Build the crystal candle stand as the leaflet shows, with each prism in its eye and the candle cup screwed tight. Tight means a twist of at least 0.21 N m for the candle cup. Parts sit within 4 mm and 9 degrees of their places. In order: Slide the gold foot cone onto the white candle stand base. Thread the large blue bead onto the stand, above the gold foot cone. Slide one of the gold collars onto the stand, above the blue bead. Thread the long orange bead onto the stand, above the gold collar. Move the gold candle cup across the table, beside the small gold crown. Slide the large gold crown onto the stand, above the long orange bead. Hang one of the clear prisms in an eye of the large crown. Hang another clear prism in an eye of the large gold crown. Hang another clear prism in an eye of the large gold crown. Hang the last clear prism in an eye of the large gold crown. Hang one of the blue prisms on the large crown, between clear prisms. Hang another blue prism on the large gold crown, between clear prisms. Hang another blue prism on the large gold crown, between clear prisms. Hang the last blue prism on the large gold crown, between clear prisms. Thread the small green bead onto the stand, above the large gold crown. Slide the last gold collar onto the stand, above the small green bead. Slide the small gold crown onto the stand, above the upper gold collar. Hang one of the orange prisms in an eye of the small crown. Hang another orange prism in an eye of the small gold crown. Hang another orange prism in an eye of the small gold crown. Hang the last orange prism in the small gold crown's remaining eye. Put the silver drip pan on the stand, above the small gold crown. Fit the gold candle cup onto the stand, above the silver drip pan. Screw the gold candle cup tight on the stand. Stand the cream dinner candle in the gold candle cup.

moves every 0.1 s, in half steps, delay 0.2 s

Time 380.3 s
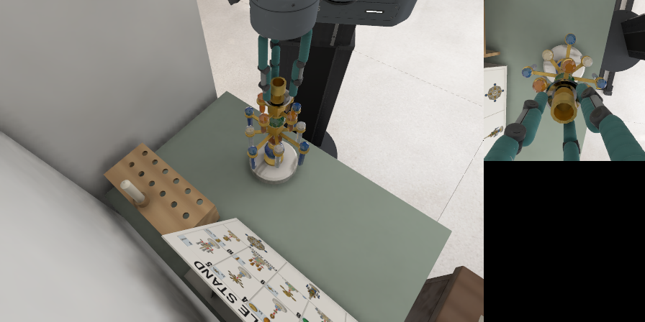C559 R512598351500600500484500599044e540485384

hold
hold
hold
R500500500500500500497
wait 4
R500498500
R500496500
hold
R500494500
hold
hold
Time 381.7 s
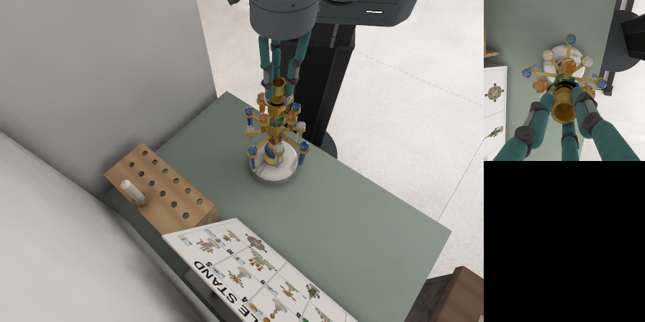C559 R512598351500600500484500599031e540485385

R500494500500528500500
R500496500500554500500
R500498500500564500500
R500498500500564500500
R500500500500564500500
R500502500500560500500
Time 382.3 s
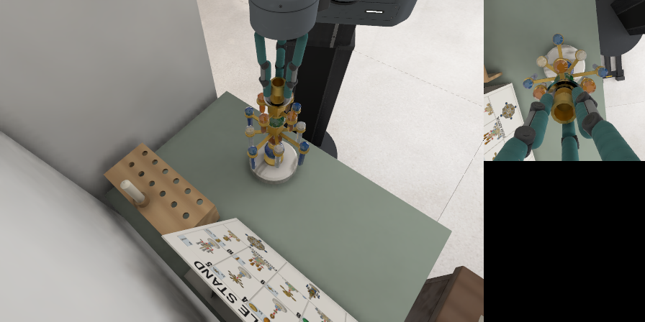C559 R512598351500600500527500596031e541485383

R500502500500536500500
hold
R500502500500502500500
hold
hold
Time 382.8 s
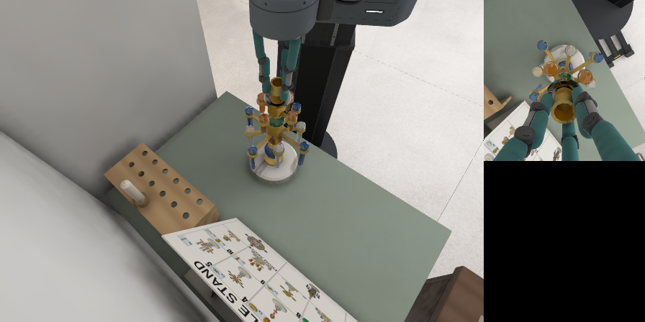C559 R512598351500600500554500584031e542485383

R500502500500526500500
R500502500500552500500
R500502500500564500500
R500502500500564500500
R500502500500564500500
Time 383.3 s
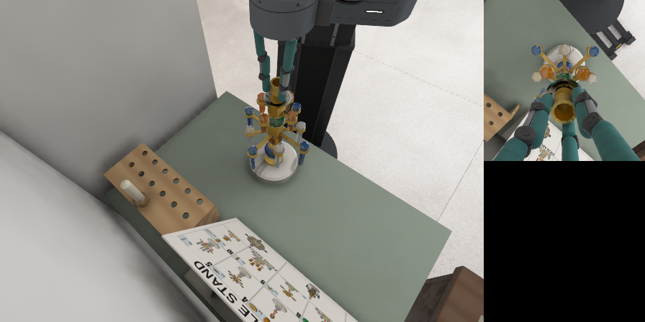C559 R512598351500600500577500564031e542485382

R500502500500560500500
R500502500500538500500
hold
hold
R500502500500526500500
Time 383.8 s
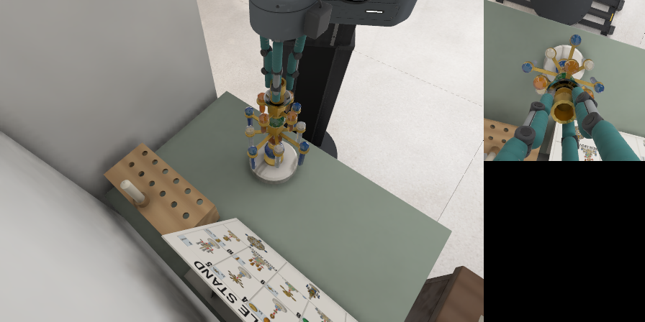C559 R512598351500600500596500528031e543486381

R500502500500552500500
R498502501500564500500
R498502501500564500500
R498502501500564500500
R500502500500560500500
